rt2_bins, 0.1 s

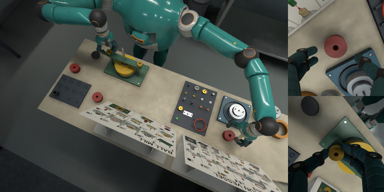R 333 -122 145, 1 0 -100, -73 68 -1, 22, tips 0 -21 145, 12 18 146, -12 17 146. L 480 660 66, 0 0 -100, -59 -81 0, 73, tips 0 45 145, 12 -45 146, -12 -45 146. Base. Camera 756 271 917, -31 -13 -94, -39 92 0

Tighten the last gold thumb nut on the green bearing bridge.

0 128 128 128 128 128 114 242 128 128 128 128 128 128 128 128 128 128 128 128 128 128 128 106 128 128 128 128 128 128 128 128 128 128 128 128
